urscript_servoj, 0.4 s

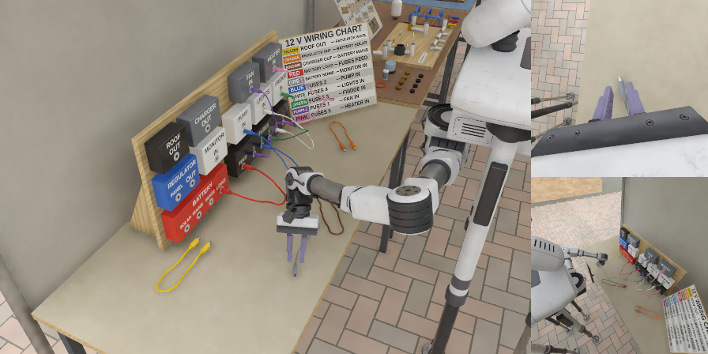R joints -93 102 104 123 108 94 40, 540 328 51, -16 47 -87, 95 32 0, 24. Torso joints 662. Base. Camera 145 1166 1051, 39 -69 -61, -88 -46 -4
servoj([-1.6175, 1.7746, 1.8232, 2.1503, 1.8820, 1.6437, 0.6990])
rq_move(200)
set_torso([0.662])
set_base([0.000, 0.000, 0.0000])

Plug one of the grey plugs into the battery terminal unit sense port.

servoj([-1.6047, 1.7633, 1.8392, 2.1319, 1.8841, 1.6483, 0.6765])
set_base([0.000, 0.000, -0.0001])
